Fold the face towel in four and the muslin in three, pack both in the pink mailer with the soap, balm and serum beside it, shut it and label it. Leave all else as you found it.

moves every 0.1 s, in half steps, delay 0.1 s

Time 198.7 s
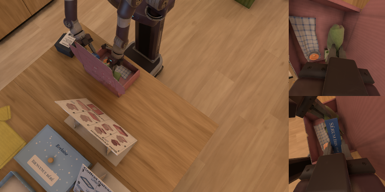C569 R431808435545572448424500435029e422706496 L458815413470589466444455430011e491698450

hold
hold
hold
hold
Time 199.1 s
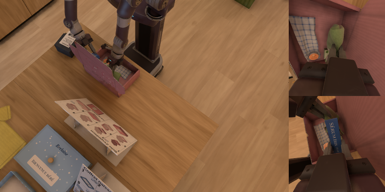C569 R431808435545572448424500435029e422706496 L458815413470589466444455430011e491698450

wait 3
L505500505
L511502508
L518504513500500498500
L523506517
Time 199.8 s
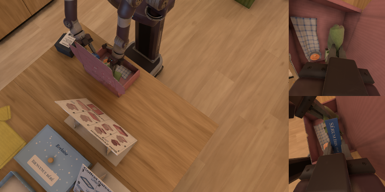C569 R431808435545572448424500435029e422706496 L459815413470589466444455430011e492698451

L527512520500500498500
L528516522502500498500
L525518520503500495500
L525522520503500495500
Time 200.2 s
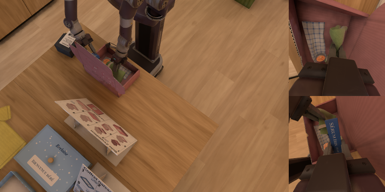C569 R431808435545572448424500435029e422706496 L465819418472590468443457430011e493699450

L525526518505500495500
L525526516505500495500
L523528517505500493500
L521528517505500493500
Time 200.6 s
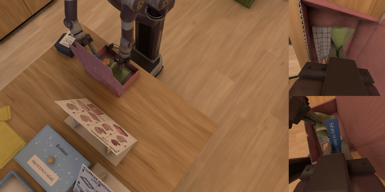C569 R431808435545572448424500435029e422706496 L470824421476593471441462428011e493702449

L519530517507500493500
L519532515507498493500
L514532512507500493500
L510528511507500493500
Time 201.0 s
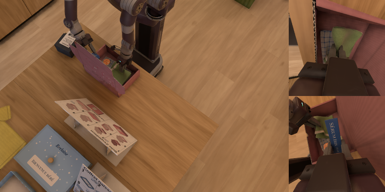C569 R431808435545572448424500435029e422706496 L473831424480595475440468427011e491707446

L507522509507500495500
L505514505506500497500
L503506504
L503500504502500498500
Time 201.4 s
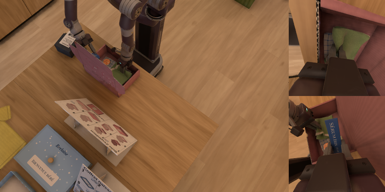C569 R431808435545572448424500435029e422706496 L475836425483596479439473425011e490711444

hold
hold
L500498502505500495506
L502498502507500495514
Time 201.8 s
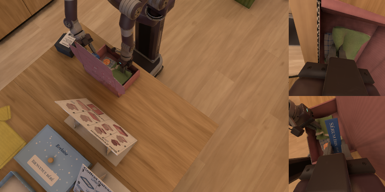C569 R431808435545572448424500435029e422706496 L475836425484597480439474425012e490712444

L502498502509500493503
L502496502509500493497
L501494504509500493500
L503494504509500493509
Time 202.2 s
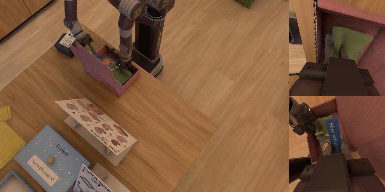C569 R431808435545572448424500435029e422706496 L475836425489598486438483424023e489711443

L503496506509500493500
L503494506509500493500
L501484504507500495500
L500474502
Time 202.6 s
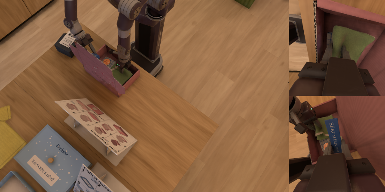C569 R431808435545572448424500435029e422706496 L476835426494600493437491423031e488710442

L500460498502500498500
L499450496504500497505
L499446494504500497500
L499446494503500495496
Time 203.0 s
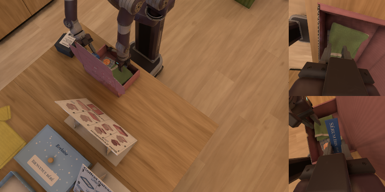C569 R431808435546572448424500435029e422706496 L475827425496600495437493423036e490703444

L499448492505500495500
L499450492505500495500
L499460494505500495500
L499470494
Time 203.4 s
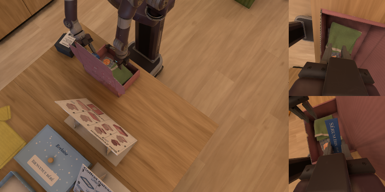C569 R431808435546572448424500435029e422706496 L475815423499600498437498423032e493695447

L499484496502500498500
L502494500
hold
hold
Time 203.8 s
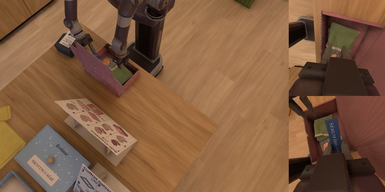C569 R431808435545572448424500435029e422706496 L475812423500600500437500423032e494693448

L498482502498500502505
R503498504500500502500 L496462501496500503503
R505500503 L493442497495500505500
R506500501500500502500 L491428495493500507503
